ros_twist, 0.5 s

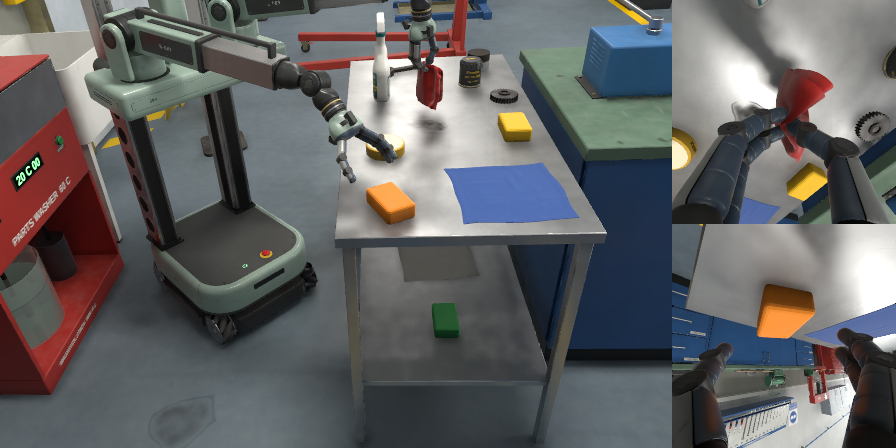R 838 6 895, 74 1 -67, -1 100 0, 116, tips 0 -67 145, 12 66 147, -12 66 147. L 591 485 951, 2 10 -99, 17 98 10, 0, tips 0 10 145, 12 -4 146, -12 -4 146. Camera 1688 -819 1553, -63 52 -57, 67 74 -6

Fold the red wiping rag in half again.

right_twist: {linear: {x: 0.000, y: 0.000, z: 0.000}, angular: {x: 0.00, y: 0.00, z: 0.00}}
right_gripper: {position: 0.116}
right_thumb: {thumb_x: 0.000, thumb_y: 0.000, thumb_z: 0.000}
right_index: {index_x: 0.000, index_y: 0.000, index_z: 0.000}
right_middle: {middle_x: 0.000, middle_y: 0.000, middle_z: 0.000}
left_twist: {linear: {x: -0.007, y: -0.047, z: -0.049}, angular: {x: 0.06, y: -0.01, z: 0.00}}
left_gripper: {position: 0.000}
left_thumb: {thumb_x: 0.000, thumb_y: 0.000, thumb_z: 0.000}
left_index: {index_x: 0.000, index_y: 0.000, index_z: 0.000}
left_middle: {middle_x: 0.000, middle_y: 0.000, middle_z: 0.000}
